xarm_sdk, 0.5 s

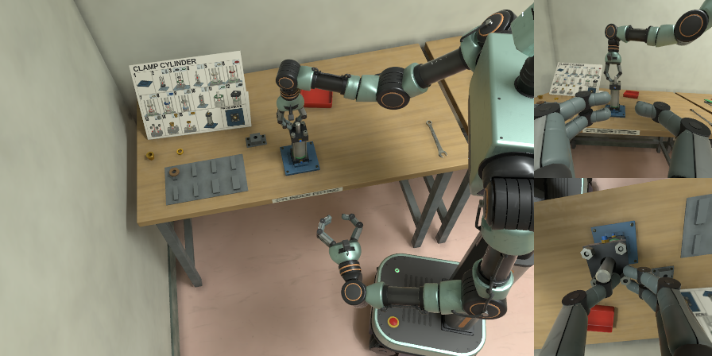R 621 -258 1042, 0 0 -100, 96 27 0, 5, tips 0 -12 146, 12 8 146, -12 12 147. L 422 95 1080, 37 -92 11, -93 -37 0, 29, tips 0 24 129, 12 -23 131, -12 -23 131. Base. Camera 371 761 2317, 19 -52 -84, -97 -21 -9
right.set_servo_cartesian([621.3, -258.1, 1041.8, 179.8, 0.1, 105.9])
right.set_gripper_position(35)
right.move_thumb(0.0, -12.2, 145.8)
right.move_index(11.5, 8.5, 146.1)
right.move_middle(-11.5, 11.7, 147.3)
left.set_servo_cartesian([421.6, 94.7, 1080.4, 0.7, -83.9, 111.0])
left.set_gripper_position(197)
left.move_thumb(0.0, 23.5, 129.2)
left.move_index(11.5, -23.0, 130.6)
left.move_middle(-11.5, -22.7, 130.5)
base.move(0.0, 0.0, 0.0)

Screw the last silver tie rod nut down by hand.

right.set_servo_cartesian([621.8, -257.9, 1042.0, 179.8, 0.1, 106.0])
right.set_gripper_position(96)
right.move_thumb(0.0, -15.0, 145.9)
right.move_index(11.5, 15.1, 146.0)
right.move_middle(-11.5, 16.0, 146.3)
left.set_servo_cartesian([422.1, 94.5, 1080.3, 0.4, -83.9, 111.3])
left.set_gripper_position(195)
left.move_thumb(0.0, 23.6, 129.2)
left.move_index(11.5, -22.4, 130.8)
left.move_middle(-11.5, -22.6, 130.1)
base.move(0.2, 0.0, 0.0)
